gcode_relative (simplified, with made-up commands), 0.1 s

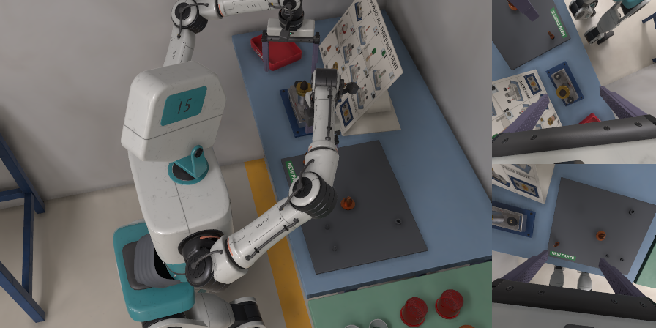R 440 33 172, 0 0 -100, 0 -100 0, 128. L 458 315 215, 0 0 -100, -91 41 0, 128. Base. Camera 5 -843 1425, 15 57 -81, 95 -30 -4

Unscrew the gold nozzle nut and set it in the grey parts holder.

M100 (base) 12.6 0.2 0.3
